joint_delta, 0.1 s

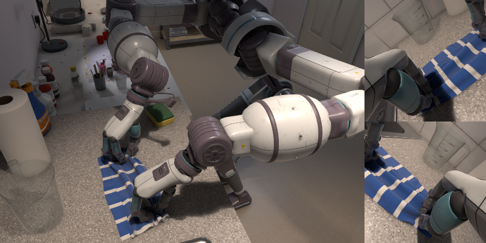R joints 136 -14 -92 83 -117 77 -102, 626 450 171, 2 1 -100, 91 41 2, 4, tips 22 46 152, 31 69 155, 5 72 154. L joints 93 107 -59 109 93 -47 7, 582 660 171, 5 1 -100, -100 -1 -5, 4, tips 21 -46 152, 30 -68 155, 6 -72 154. Torso joints 287. Camera 650 1127 832, -22 -75 -63, -96 28 1

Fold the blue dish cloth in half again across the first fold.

R498499498496502500497552t500471500i499530499m501522499 L499499496498499504499550t501530501i499472499m500480500
